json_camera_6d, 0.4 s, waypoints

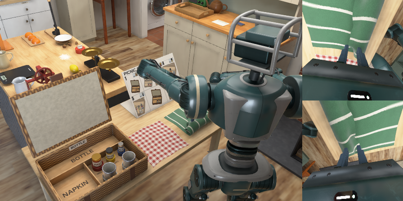R 361 42 1670, -3 80 60, -61 -48 62, 26. L 229 102 1588, -1 80 60, 61 48 -63, 26. Base. Camera 1102, 1 -80 -60
{"right": {"position": [0.361, 0.042, 1.670], "rotation": [-0.790, 0.348, -0.504, -0.612, -0.484, 0.625], "gripper": 0.026}, "left": {"position": [0.229, 0.102, 1.588], "rotation": [0.789, -0.365, 0.494, 0.615, 0.476, -0.629], "gripper": 0.026}, "base": [0.000, 0.000, 0.000]}

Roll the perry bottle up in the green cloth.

{"right": {"position": [0.393, 0.021, 1.668], "rotation": [-0.790, 0.349, -0.504, -0.612, -0.484, 0.625], "gripper": 0.026}, "left": {"position": [0.257, 0.093, 1.581], "rotation": [0.789, -0.365, 0.495, 0.614, 0.477, -0.629], "gripper": 0.026}, "base": [0.000, 0.000, 0.000]}
